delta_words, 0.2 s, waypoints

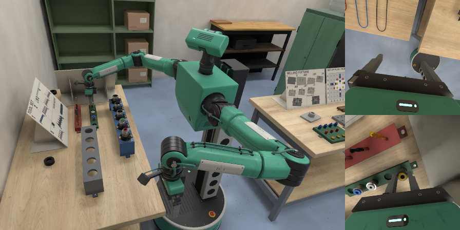R -509 904 1435, 0 100 1, -12 0 99, 31. L 42 654 476, 0 100 0, -34 0 94, 110. Base. Camera 960, 5 56 83, 100 -9 0

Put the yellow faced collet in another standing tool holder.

R right 5 up 36 near 5 ccw 1 close 10 L right 0 tipaway 0 B500500500
